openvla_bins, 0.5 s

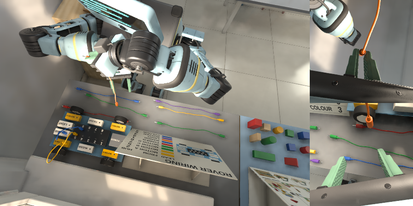R -162 -64 798, 4 80 59, -99 12 -10, 65. L -193 -138 495, -80 -10 59, -38 84 -38, 12. Base. Camera 1565, 5 -39 -92

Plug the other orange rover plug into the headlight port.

128 128 128 128 128 128 150 128 128 128 128 128 128 0 128 128 128
